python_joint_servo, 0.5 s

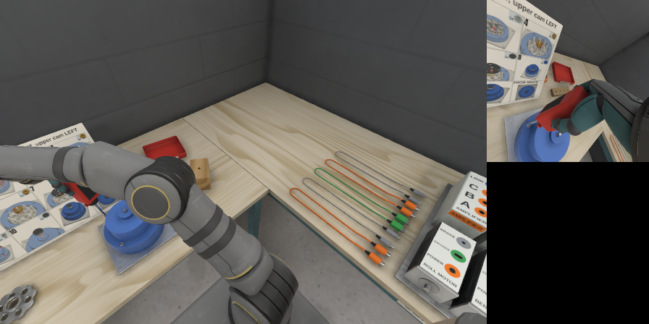R joints -12 41 40 57 -60 96 98, 540 191 236, -2 1 -100, 57 -82 -2, 36, tips 15 15 104, 20 63 105, 6 63 105. Torso joints 515. Base. Camera 1 105 669, 52 -47 -71, -67 -75 0
arm.servo_j([-0.204, 0.709, 0.702, 0.999, -1.055, 1.674, 1.713])
arm.gripper.move(0.036)
arm.move_thumb(0.015, 0.015, 0.104)
arm.move_index(0.020, 0.063, 0.105)
arm.move_middle(0.006, 0.063, 0.105)
torso.move(0.515)
base.move(0.000, 0.000, 0.000)

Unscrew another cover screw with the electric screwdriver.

arm.servo_j([-0.251, 0.711, 0.700, 0.967, -1.055, 1.714, 1.723])
arm.gripper.move(0.021)
arm.move_thumb(0.017, 0.051, 0.091)
arm.move_index(0.019, 0.045, 0.100)
arm.move_middle(0.005, 0.046, 0.099)
